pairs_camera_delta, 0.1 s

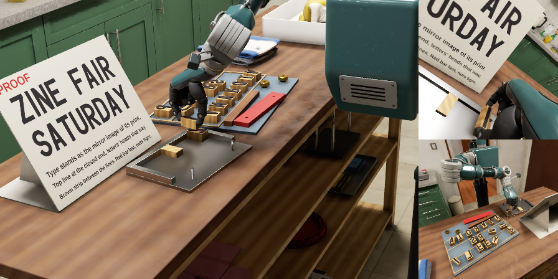R -45 -48 1548, 4 91 41, -82 -20 53, 24, tips 15 20 124, 15 72 125, 7 45 66, -10 42 58, -22 41 53. Base. Camera 664, -5 -91 -41

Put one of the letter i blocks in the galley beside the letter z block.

position x=+0 y=+8 z=+2 rotation rx=-0.1 ry=+0.0 rz=+0.0 grip=-15 thumb thumb_x=+0 thumb_y=+7 thumb_z=-1 index index_x=+1 index_y=-7 index_z=-1 middle middle_x=+0 middle_y=+0 middle_z=+0 ring ring_x=+0 ring_y=+0 ring_z=+0 little little_x=+1 little_y=+0 little_z=-1 | base forward=+0 left=+0 turn_left=+0.0
